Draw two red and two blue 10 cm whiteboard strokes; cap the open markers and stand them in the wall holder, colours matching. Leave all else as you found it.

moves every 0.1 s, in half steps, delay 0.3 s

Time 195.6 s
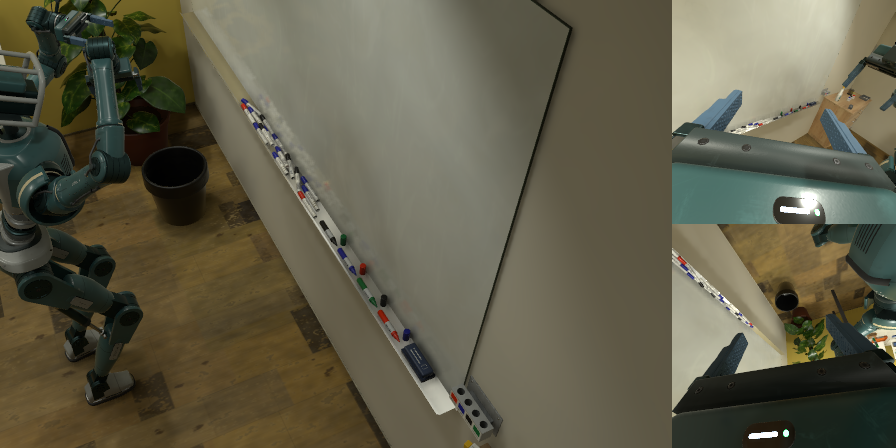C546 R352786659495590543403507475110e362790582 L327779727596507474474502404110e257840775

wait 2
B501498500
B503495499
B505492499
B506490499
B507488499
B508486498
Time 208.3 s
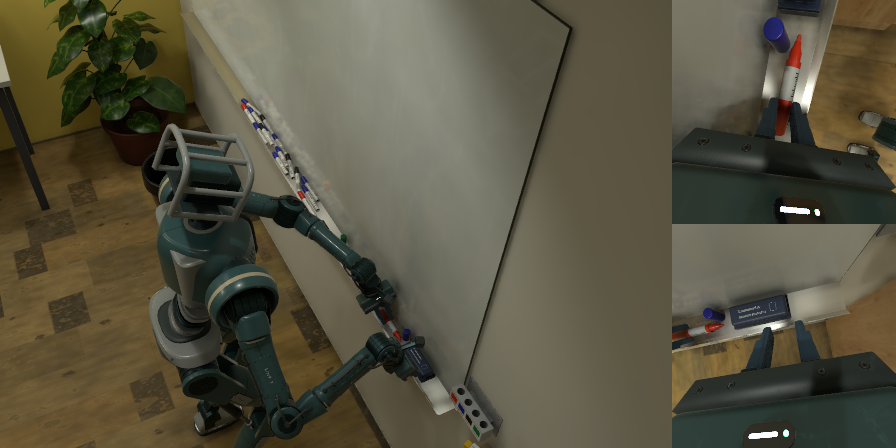C546 R564916514550583526543502410030e476895464 L551933570538591484414529458018e471871626

L464430522491470501500
L460430532487460501500
L455432539485452501500e482496559
L451434543485448501500
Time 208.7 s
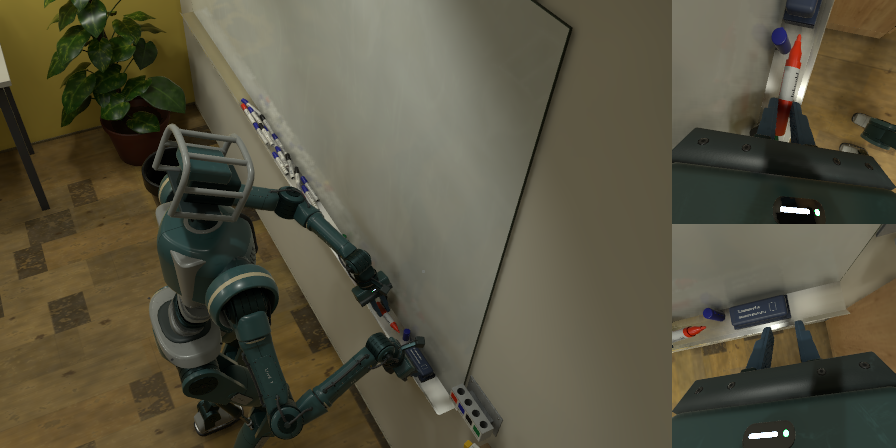C546 R564916514550583526543502410030e476895464 L545921572540590486420527447018e471867635

L451436545484446502500
L452434546484446502500
L451434545484448502500
L451434545485448501500
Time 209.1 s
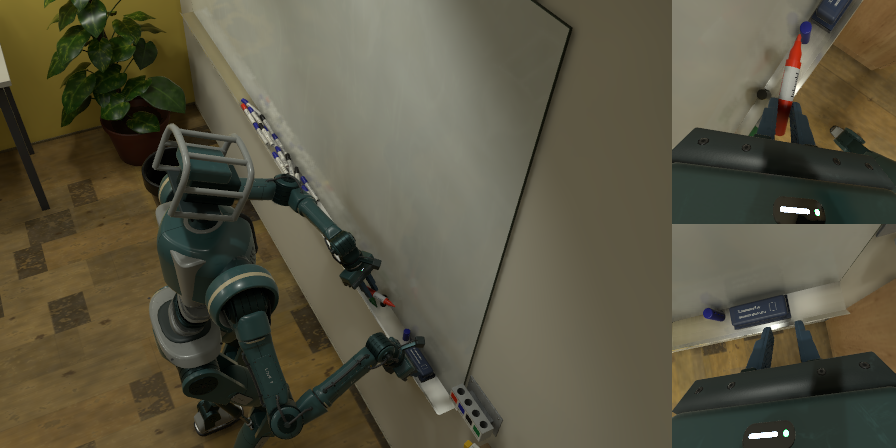C546 R564916514550583526543502410030e476895464 L535907581544589491444520420018e467866647

L453436544484448502500
L458436544484448502500
L469442542487456501500
L482450540491464501500
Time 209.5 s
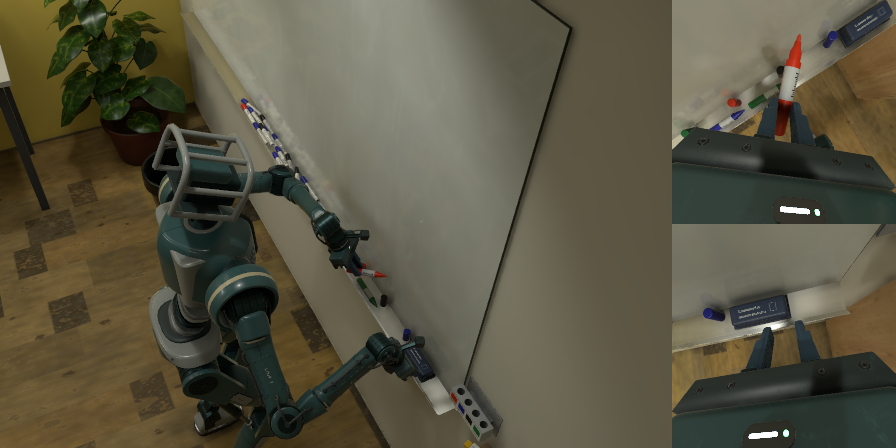C546 R564916514550583526543502410030e476895464 L525893591546589497478509403018e463864655

L500462532493476502500
L514474525496486500500
L515486516
L508494507500498500500
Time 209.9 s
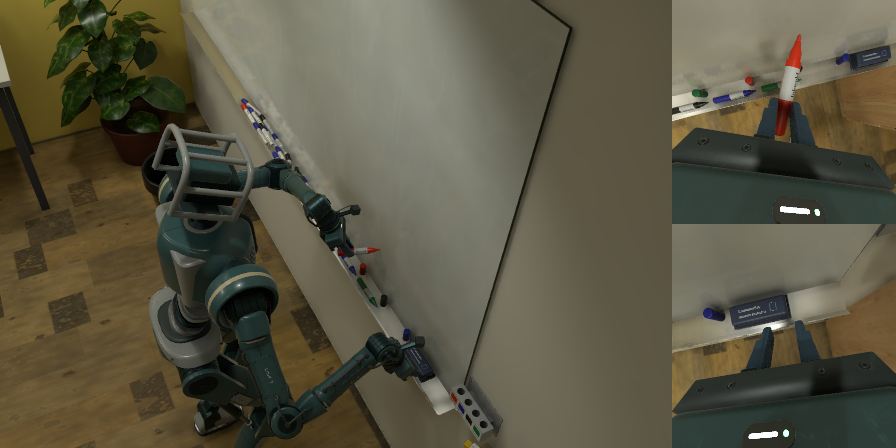C546 R564916514550583526543502410030e476895464 L520882599546589502504501400018e462861658

L504498501
hold
hold
hold
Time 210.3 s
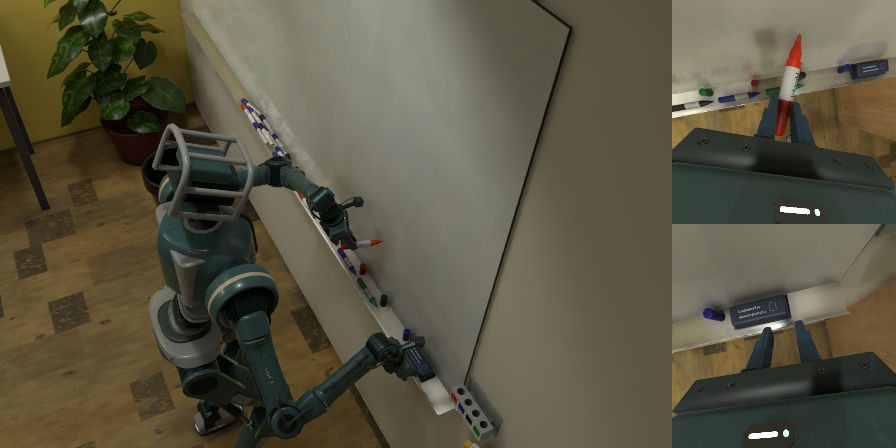C546 R564916514550583526543502410030e476895464 L522880601545589503507500400018e462860658

hold
L502500501
L504500501
L506500502
L506500502
L506500502
L507500503
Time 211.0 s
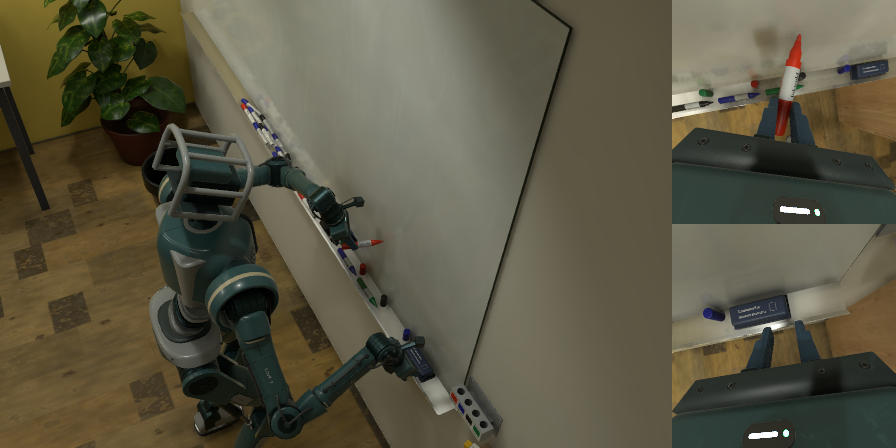C546 R564916514550583526543502410030e476895464 L523880601545589503506500400018e462860658

hold
hold
hold
L503500508
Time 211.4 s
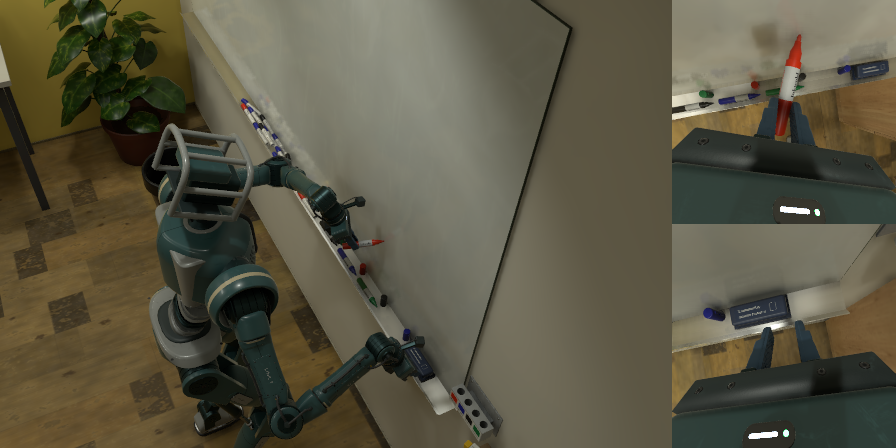C546 R564916514550583526543502410030e476895464 L523880602545589503506500400018e462860658

L499500513
L493500523
L490500532
L487500540
L484500543
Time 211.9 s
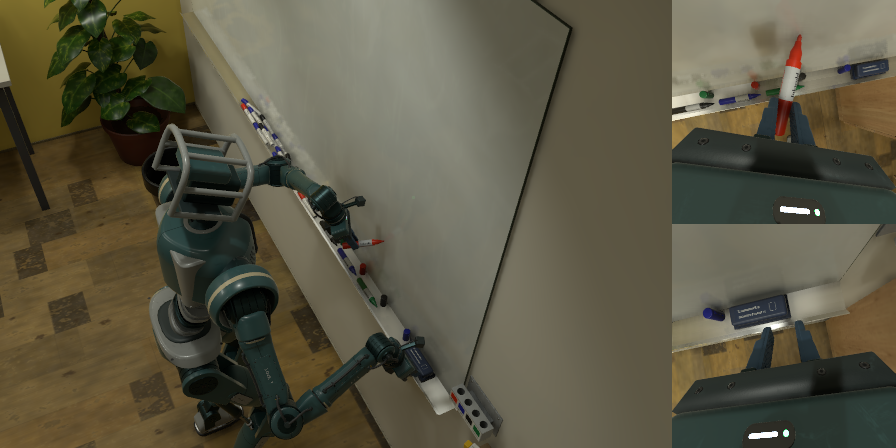C546 R564916514550583526543502410030e476895464 L523880603545589502505500400018e461860660

L483502545
L482502547
L482502547
L482500547
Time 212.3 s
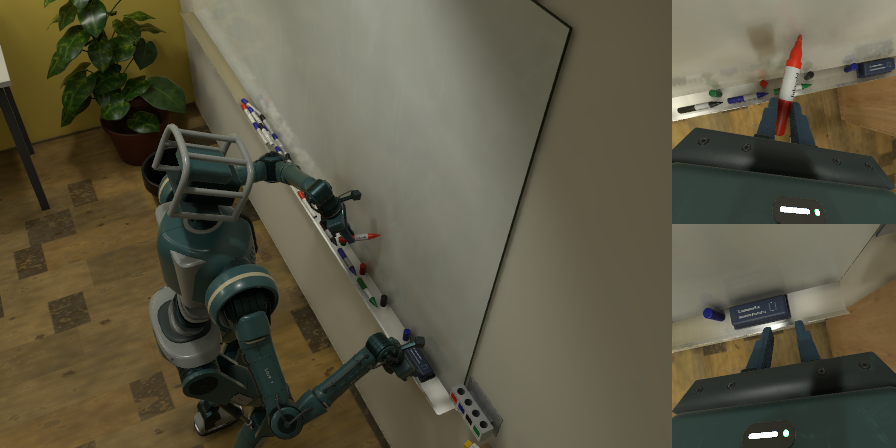C546 R564916514550583526543502410030e476895464 L520880610545589502505500400018e456861666

L483500545
L484500541
L486502535
L491502529
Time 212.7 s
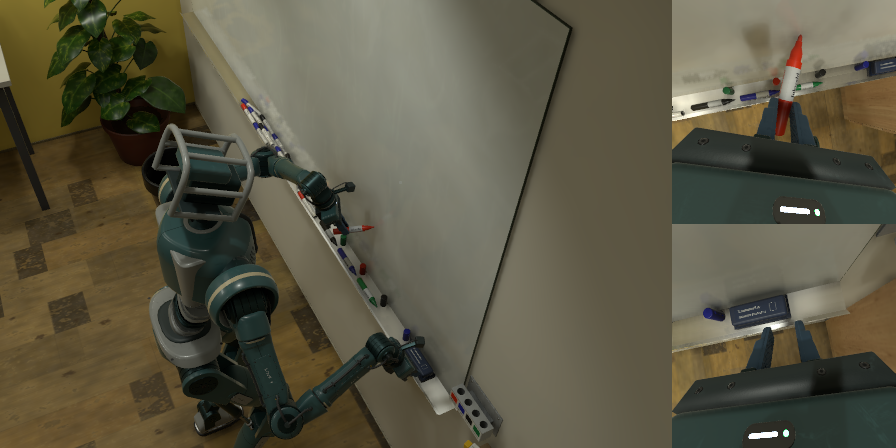C546 R564916514550583526543502410030e476895464 L515880619545589502505499400018e449861673

L495500519
hold
hold
L502502505
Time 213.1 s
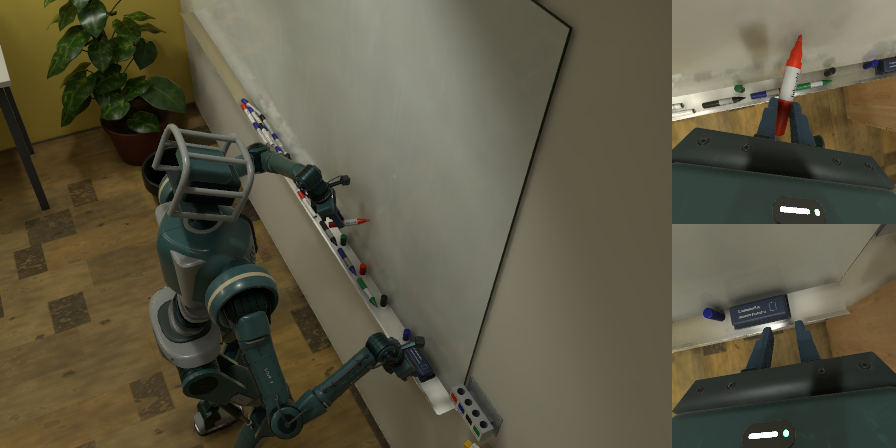C546 R564916514550583526543502410030e476895464 L513880625545589502505500400018e444861676

hold
L496500499500498500500
L490500494
L493508474500498500500
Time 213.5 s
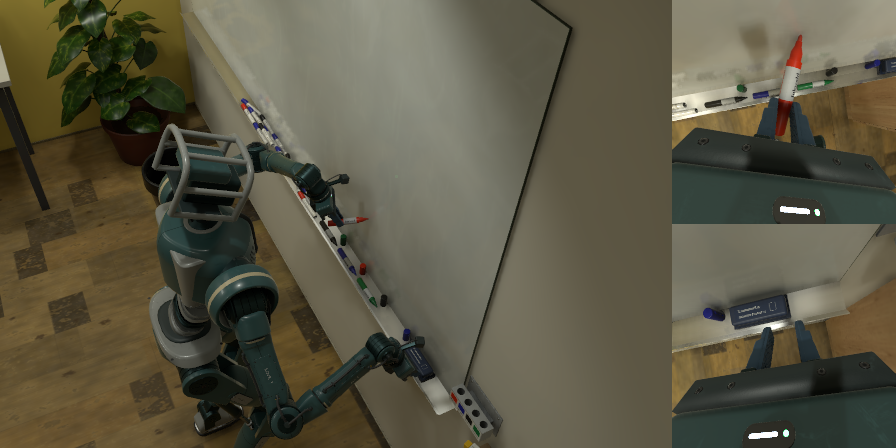C546 R564916514550583526543502410030e476895464 L512880625545589502505500400018e444861677

L509520443500498500500
L528528421
L539532410500498500500
L541528421
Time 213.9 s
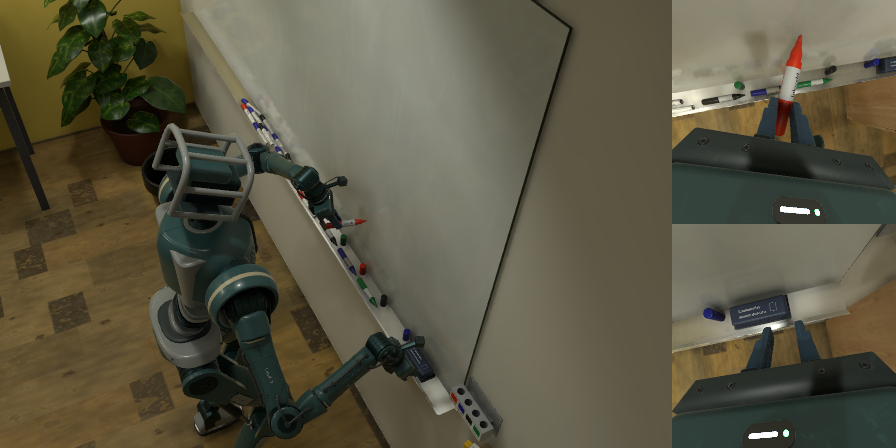C546 R564916515550583526543502410030e476895464 L512882620545589503507500400018e447862674

L540524440
L534514468
L520506488
L509500499
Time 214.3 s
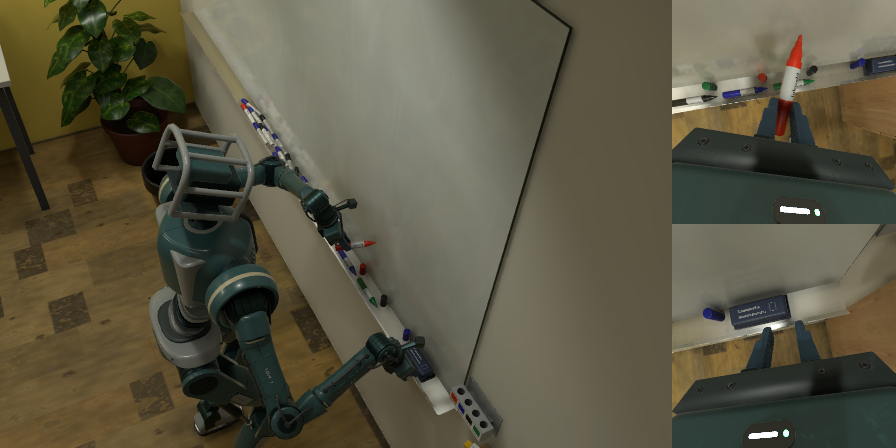C546 R564916514550583525543502410030e476895464 L520888603545589504508500400018e459865661

hold
hold
hold
hold
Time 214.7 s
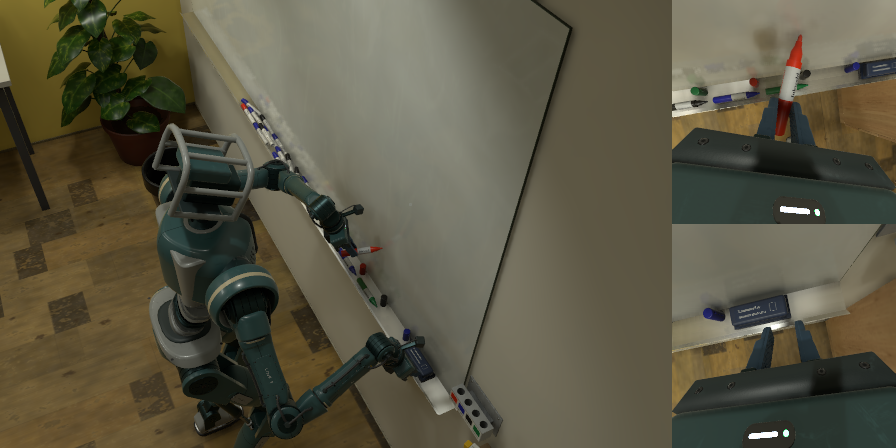C546 R564916514550583526543502410030e476895464 L523889602545589503508500400018e460865659

L502500501
L504500501
L504500501
L505500504
hold
L502500505
L499500513
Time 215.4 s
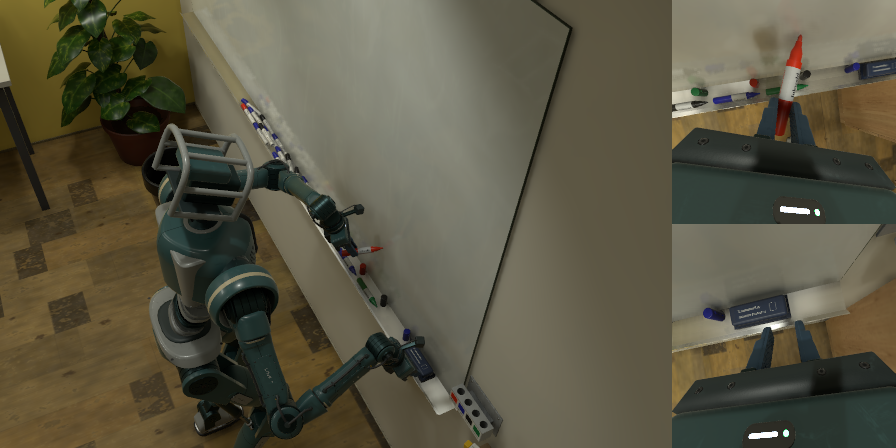C546 R564916514550583526543502410030e476895464 L523889602545589503507500400018e460864659

L493500523
L490500532
L485500539
L484500543
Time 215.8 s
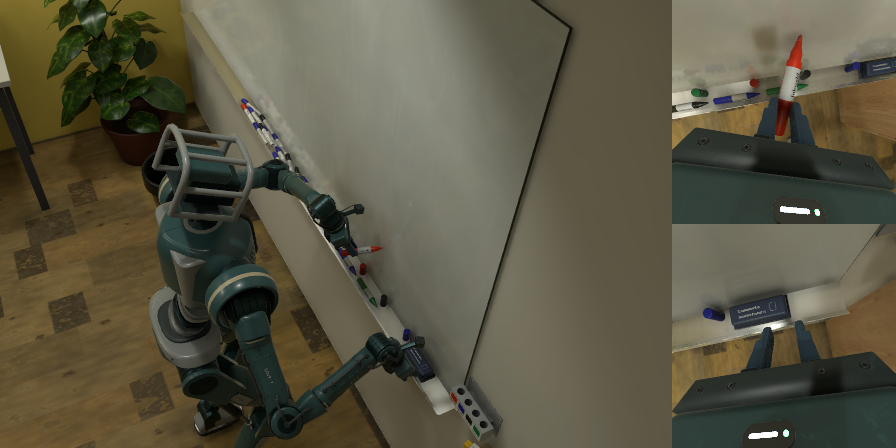C546 R564916514550583526543502410030e476895464 L523889603545589502506500400018e459865661

L483502545
L483502545
L483502545
L483500545
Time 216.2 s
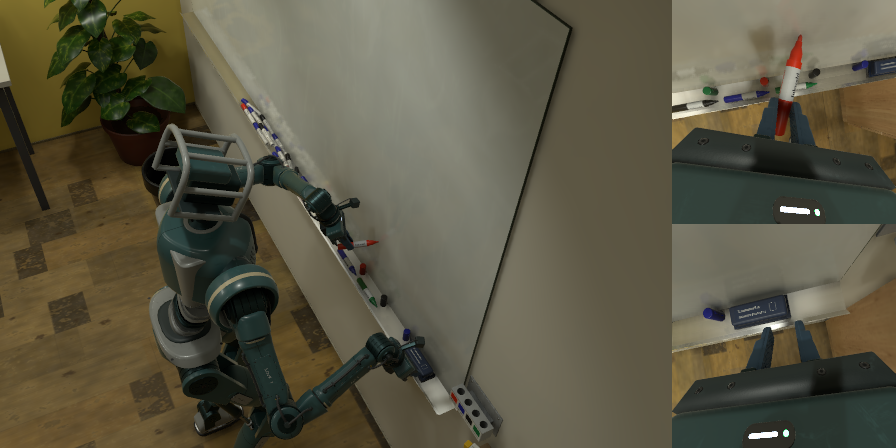C546 R564916514550583526543502410030e476895464 L519889611545589502506499400018e453865667

L483500545
L484500543
L486500535
L491500529
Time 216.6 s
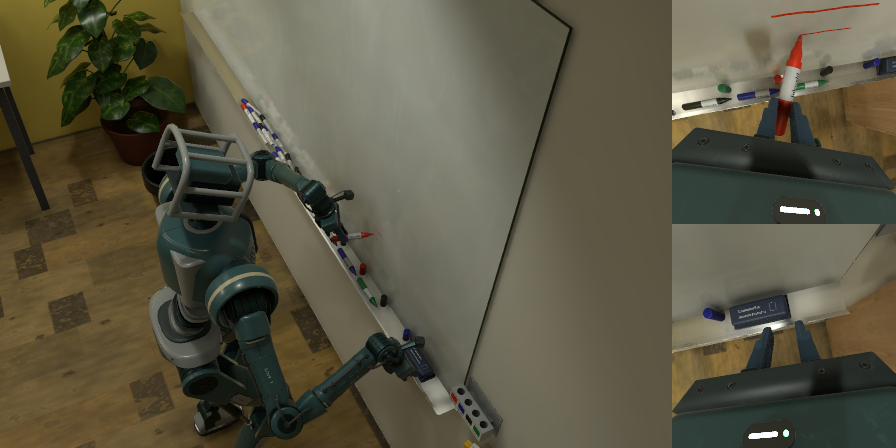C546 R564916514550583526543502410030e476895464 L515889619545589502506499400018e446865674

L495502519
hold
hold
hold
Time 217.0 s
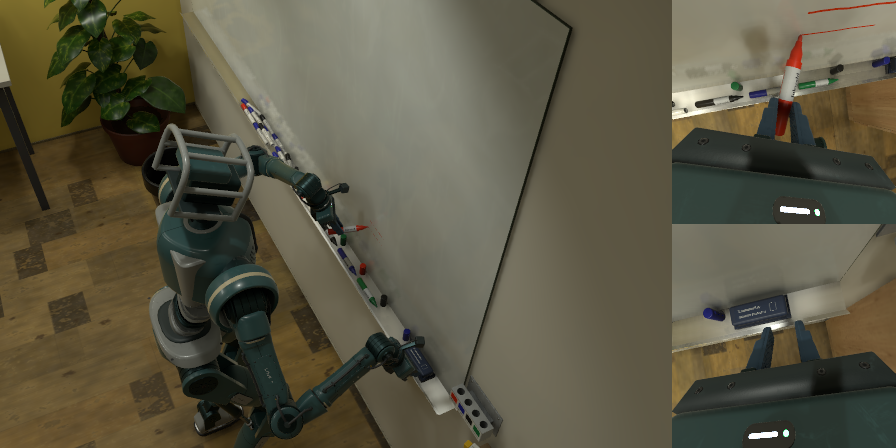C546 R564916514550583526543502410030e476895464 L512889625545589502506499400018e441865677

L493500497500500500500
L490504488502502501500
L504518461506516500500
L527534435511532500500
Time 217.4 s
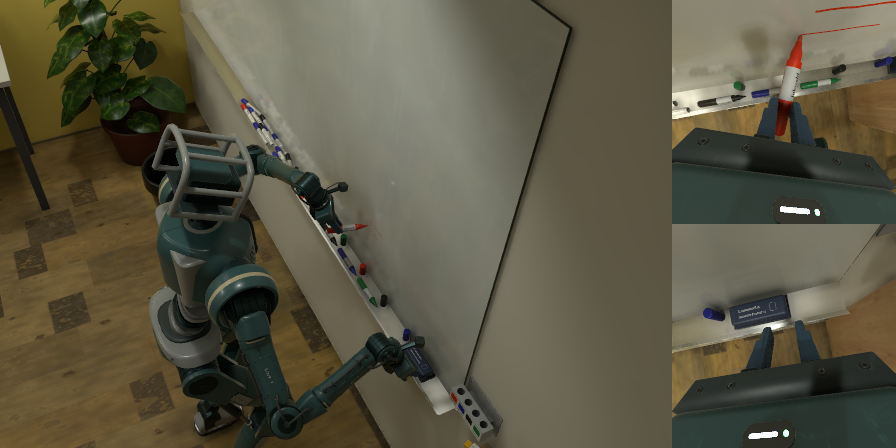C546 R564916514550583526543502410030e476895464 L511889626545589503507499400018e441865677

L546546419513544499500
L554550414515550499500
L558550411515552499500
L558550409516554498500
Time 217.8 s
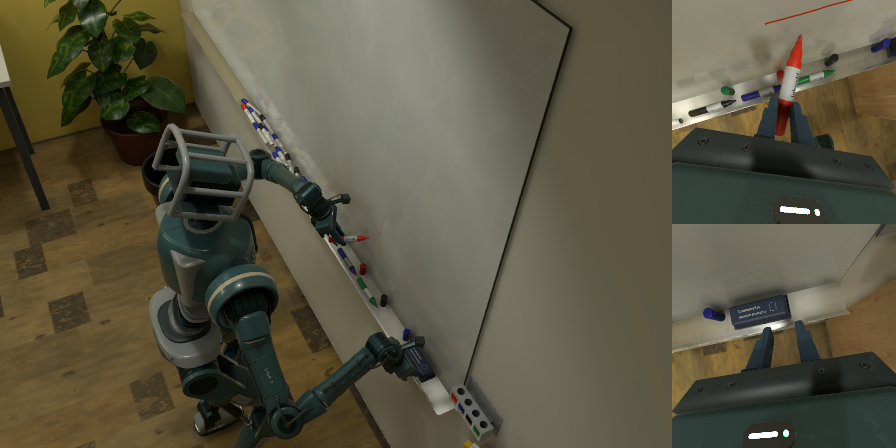C546 R564916514550583526543502410030e476895464 L516895614545589500487506401018e448867671

L558550411516554498500
L558552411516552498500
L558552411515552499500
L554550414515552499500
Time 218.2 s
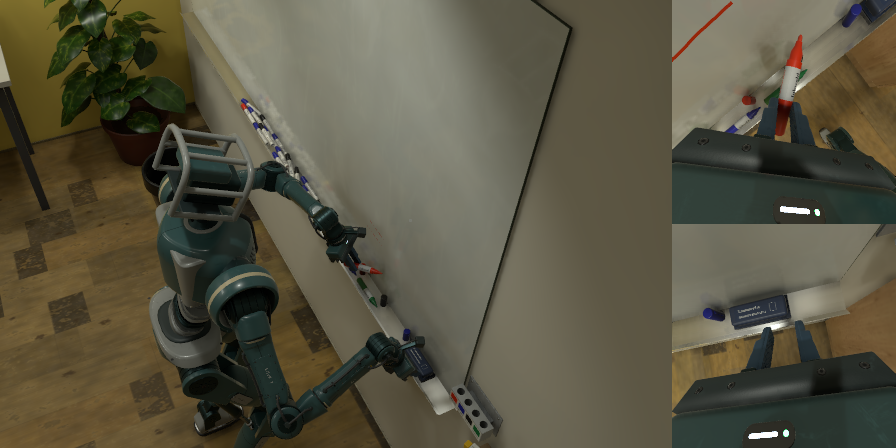C546 R564916514550583525543502410030e476895464 L529906595544589493451518415018e460868658

L553550422513548499500
L550552431511542498500
L545554451507532498500
L539554472505522498500
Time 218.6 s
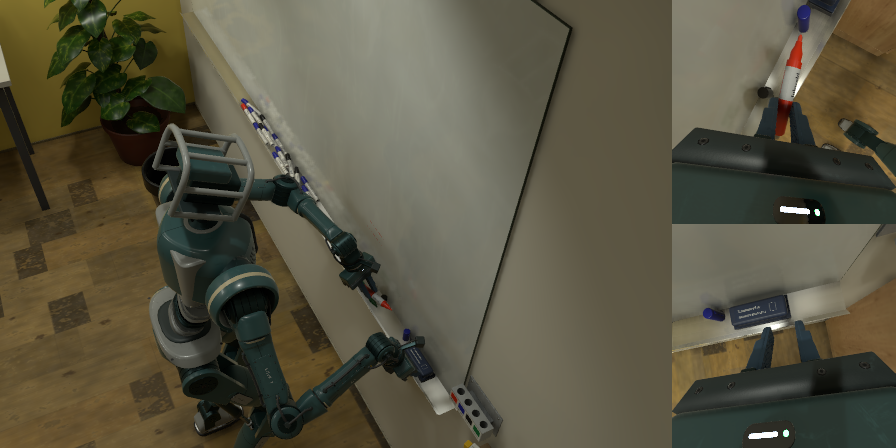C546 R564916514550583525543502410030e476895464 L541917577541591488424526440018e469868641

L531554492
L522548504500504500500
L514536508
L510524506
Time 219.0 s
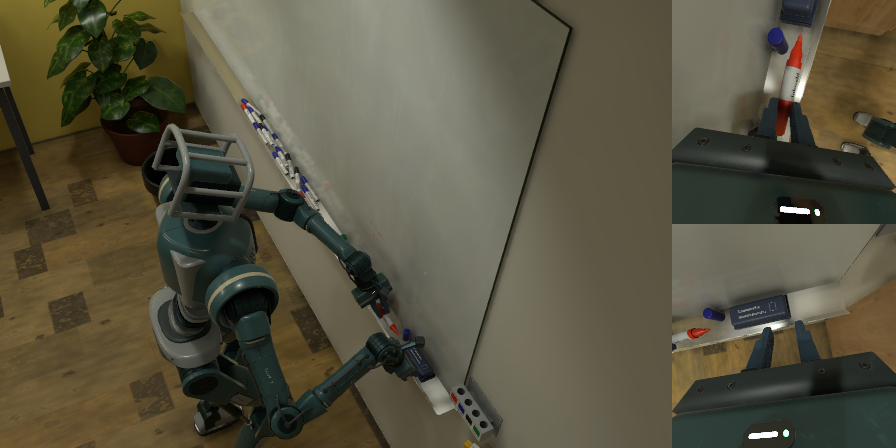C546 R564916514550583525543502410030e476895464 L549928569539591485415529455018e471870628

L506514502
L502506501500500500514
L500502500500500500506
hold
